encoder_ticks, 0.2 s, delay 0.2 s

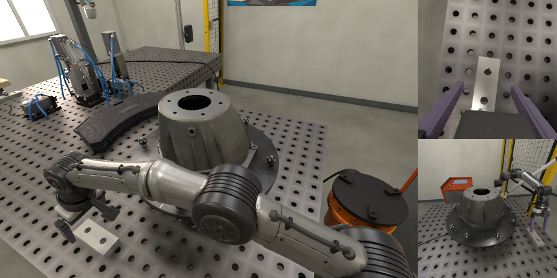R joints -52 53 8 41 -3 58 8, 435 544 86, 24 25 -94, 71 -70 0, 80. Camera 50 322 568, 77 -23 -60, -31 -95 -4
1454,2656,2138,2514,2016,2702,2138,80

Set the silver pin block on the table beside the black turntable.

1453,2617,2120,2521,2017,2754,2137,80
